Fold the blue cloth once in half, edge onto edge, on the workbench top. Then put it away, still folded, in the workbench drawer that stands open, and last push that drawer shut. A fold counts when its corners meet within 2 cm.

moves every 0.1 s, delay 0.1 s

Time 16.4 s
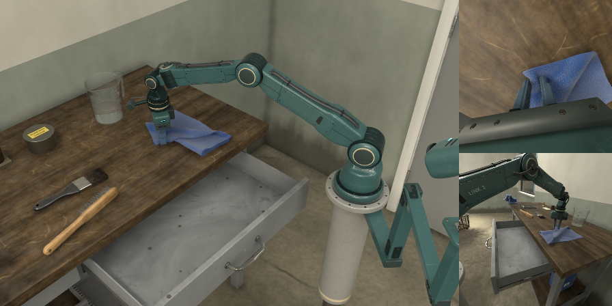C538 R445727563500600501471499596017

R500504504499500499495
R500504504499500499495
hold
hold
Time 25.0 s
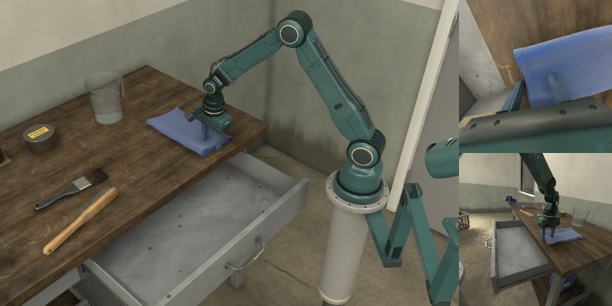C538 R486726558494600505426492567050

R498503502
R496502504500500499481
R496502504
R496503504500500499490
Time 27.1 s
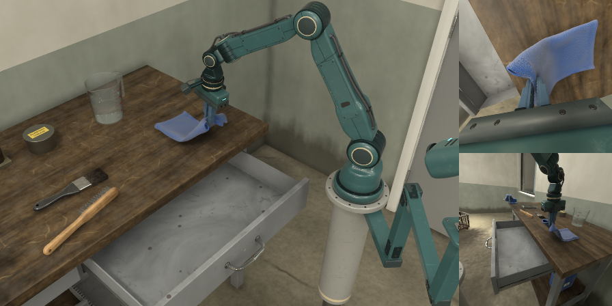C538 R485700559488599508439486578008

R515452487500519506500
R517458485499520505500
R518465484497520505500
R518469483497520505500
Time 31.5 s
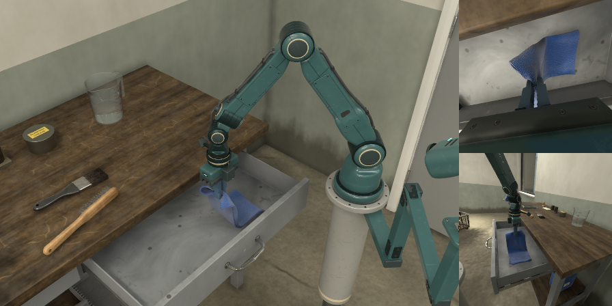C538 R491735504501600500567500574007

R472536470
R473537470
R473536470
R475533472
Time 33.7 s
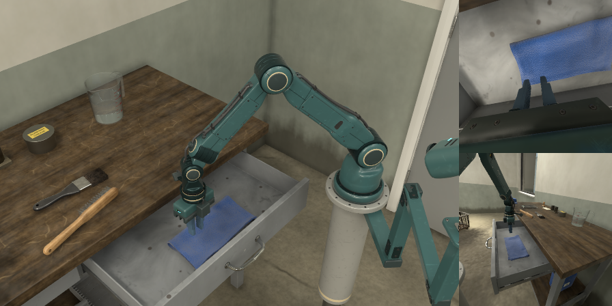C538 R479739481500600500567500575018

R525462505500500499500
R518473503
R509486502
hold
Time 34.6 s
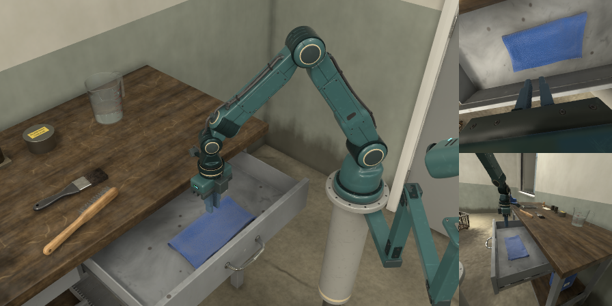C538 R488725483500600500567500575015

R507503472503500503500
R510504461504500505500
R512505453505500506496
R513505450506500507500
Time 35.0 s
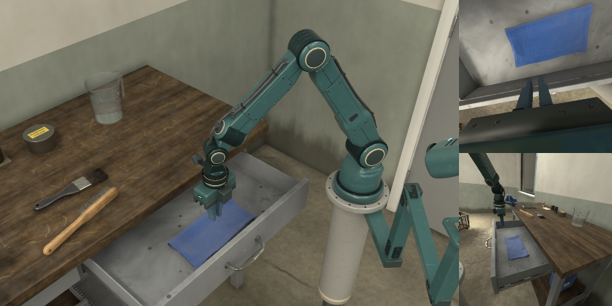C538 R491726472495600504567500575007

R513506449506500507500
R513506449506500507500
R511511452506500507493
R510520457507500508500
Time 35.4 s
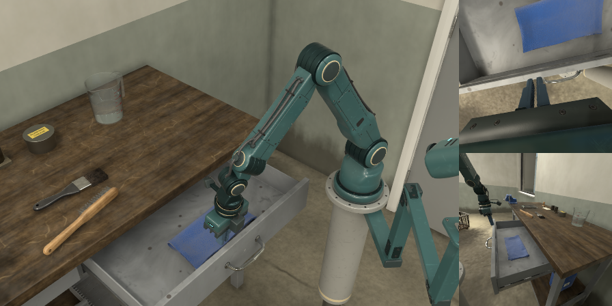C538 R496728452486598513567500574000

R507533468508500509500
R503544481508500510500
R499550494508500510500
R498552500508500509500
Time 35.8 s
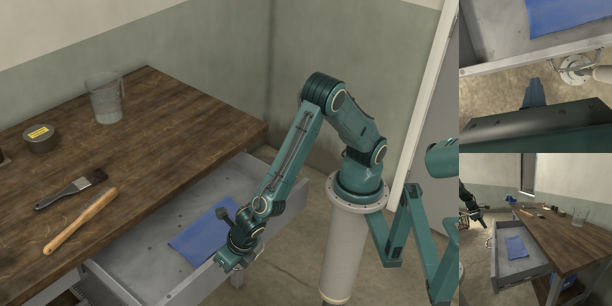C538 R498742441475594523567500574000

R495544504507500508500
R490529509506500507500
R488514511
R489505510502500502500
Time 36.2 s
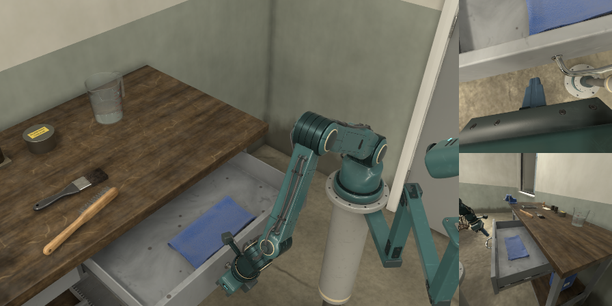C538 R496756443466589531567500574000

R492501508
R493500506
R492500507
R492499507
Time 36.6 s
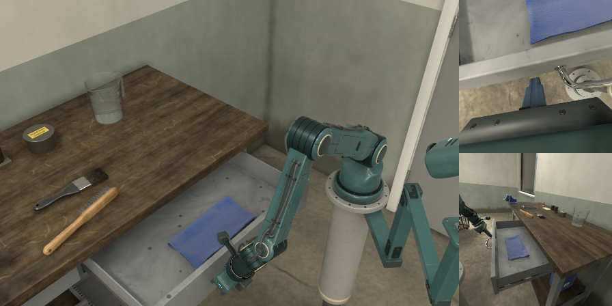C538 R492757446465588533567499574000

R491499508500500501500
R488499510502500503500
R483499515504500505500
R478499519506500507500
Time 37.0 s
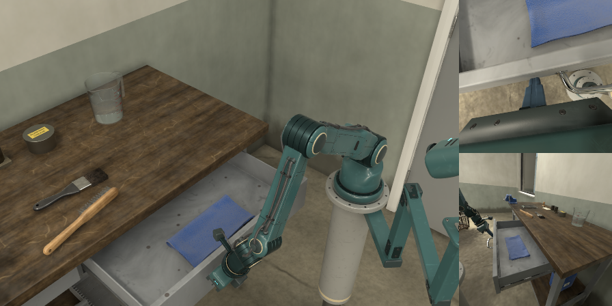C538 R489757449464587533567500574000

R472499525508500509500
R467499529509500511500
R463499533510500512500
R462498534510500512500
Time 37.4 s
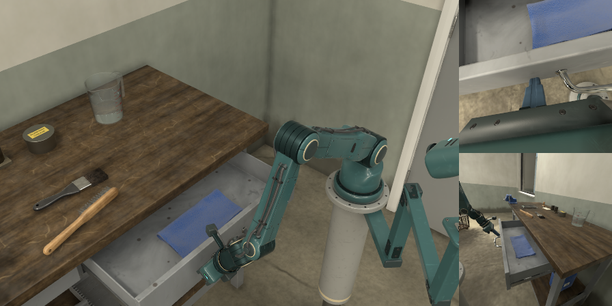C538 R480758457455580540567500574000

R463498533511500511500
R465499531510501511500
R465499532510500511500
R465499531510500511500
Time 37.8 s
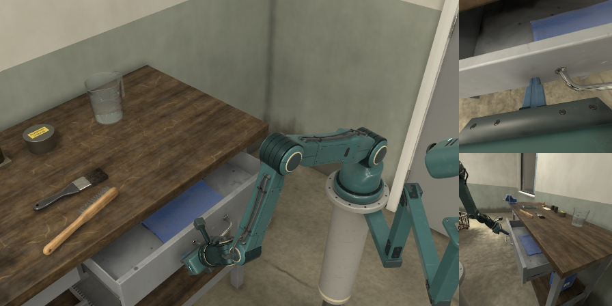C538 R466757470444566551567500574000

R464499532510500511500
R464499532510500512500
R465499531510500511500
R467499530509500511500
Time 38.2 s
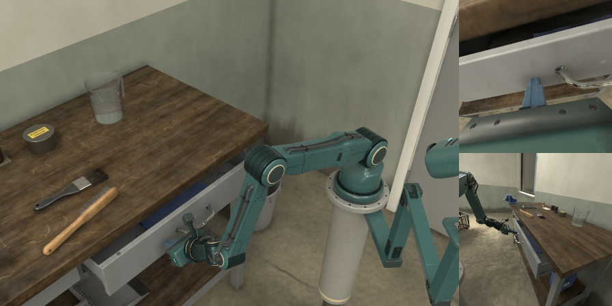C538 R451757484435547559567500574000

R470500527507500508500
R475500522
R481500517
R486500512
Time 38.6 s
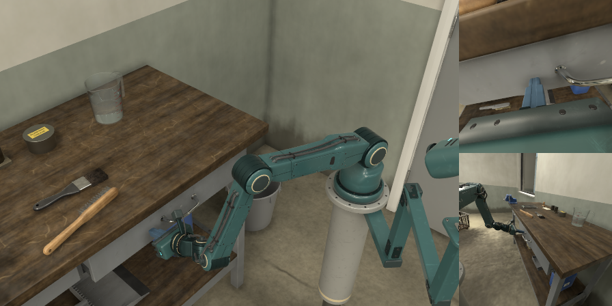C538 R440757493431536563567500574000

R491500508
hold
hold
hold
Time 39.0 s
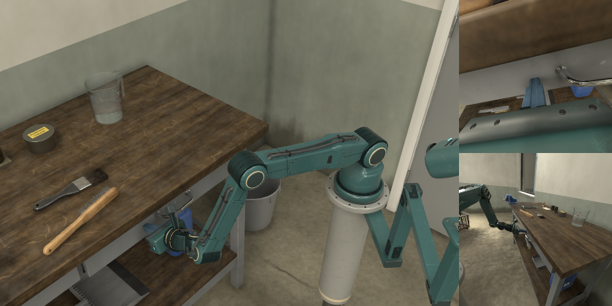C538 R437757496431536563567500574000

hold
hold
hold
R500501500
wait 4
R498500502
R496500504
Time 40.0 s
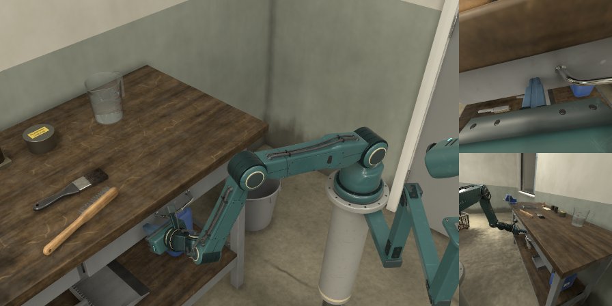C538 R437757496431536563567500574000

R494500505
R495500505
R495500504
R496500504
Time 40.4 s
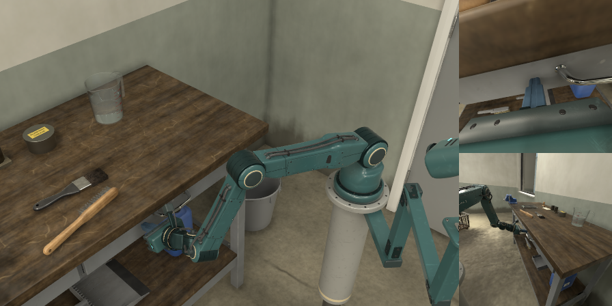C538 R435757498431536563567500574000

R495500504
R494500506
R500500500
hold
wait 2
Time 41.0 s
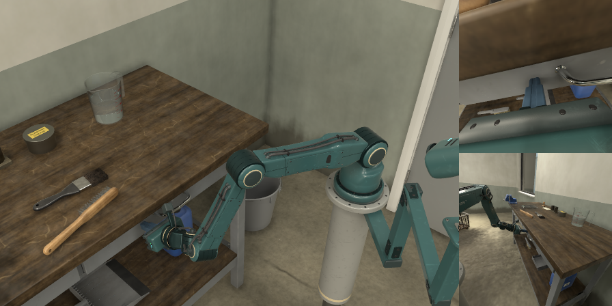C538 R435757498431536563567500574000

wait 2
R507500493500500500511
R516499485500500500535
R527496475
R534491470500500500540
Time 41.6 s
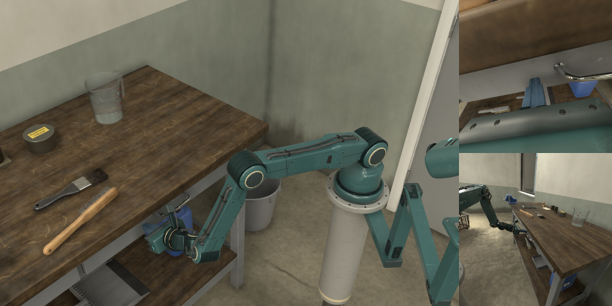C538 R439757495431536563567500574004

R537484466500500500540
R536479468500500500540
R528479475500500500525
R520483483
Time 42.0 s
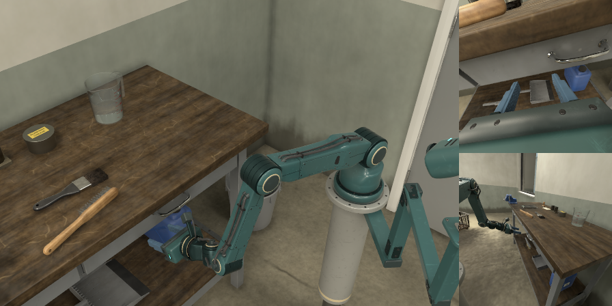C538 R452751482431536562567500575080

R510491492
hold
hold
R500500500
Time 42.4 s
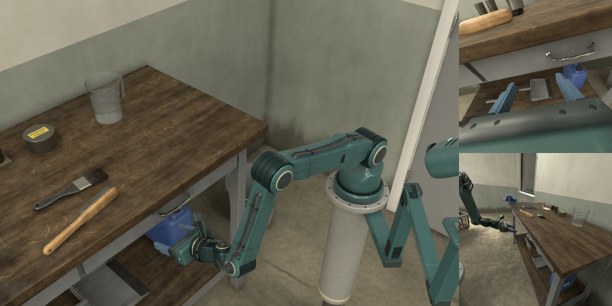C538 R456747479431537562567500574080

hold
hold
hold
hold
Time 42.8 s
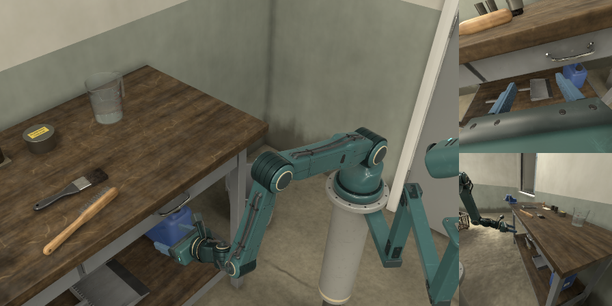C538 R456747479431537562567500574080

hold
hold
hold
hold
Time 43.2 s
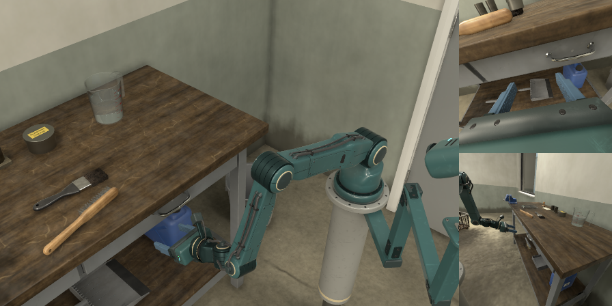C538 R456747479431537562567500574080

done
